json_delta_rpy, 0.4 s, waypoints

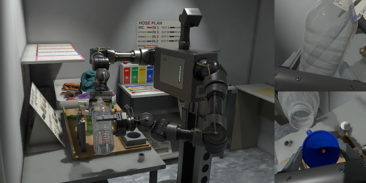R 601 31 197, 32 55 -77, 86 -51 0, 83. L 674 185 212, 94 -35 -1, -16 -40 -90, 79. Base. Camera 1110 1188 695, -51 -81 -29, -85 53 2

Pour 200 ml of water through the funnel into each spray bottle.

{"right": {"position": {"x": -1.0, "y": -0.2, "z": 0.7}, "rotation": {"roll": 0.0, "pitch": -0.1, "yaw": 0.0}, "grip": 0.73}, "left": {"position": {"x": -0.9, "y": -1.3, "z": 4.4}, "rotation": {"roll": 3.3, "pitch": -1.5, "yaw": -0.1}, "grip": 0.65}}
